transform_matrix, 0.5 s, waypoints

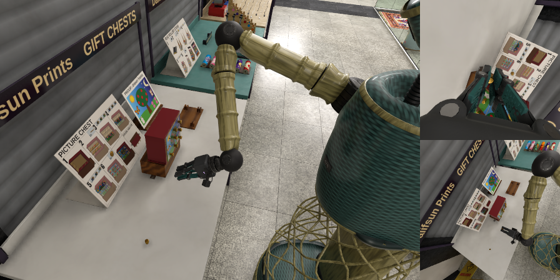R 698 -118 129, 82 -17 -54, 54 -3 84, 9. Base. Camera 621 647 987, -3 -75 -66, -100 0 5
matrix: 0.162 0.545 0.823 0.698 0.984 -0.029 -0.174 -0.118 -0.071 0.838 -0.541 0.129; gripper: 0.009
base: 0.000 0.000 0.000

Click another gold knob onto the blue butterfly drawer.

matrix: 0.206 0.193 0.959 0.702 0.978 -0.012 -0.208 -0.205 -0.029 0.981 -0.192 0.150; gripper: 0.000
